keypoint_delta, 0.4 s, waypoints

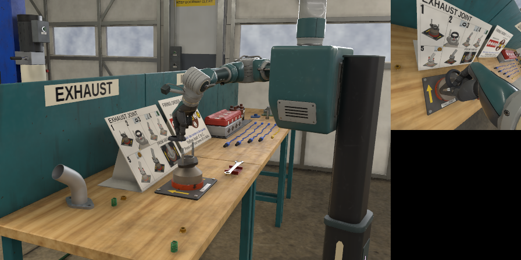R -47 282 1257, 3 100 -9, -43 10 90, 0, tips 16 38 124, 16 56 125, 7 45 63, -10 43 56, -22 42 51. Base. Camera 491, 0 20 98, 100 -2 0

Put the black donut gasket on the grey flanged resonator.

R531548537505498488502501496t501506498i501493497m500499500r500499500l501500500
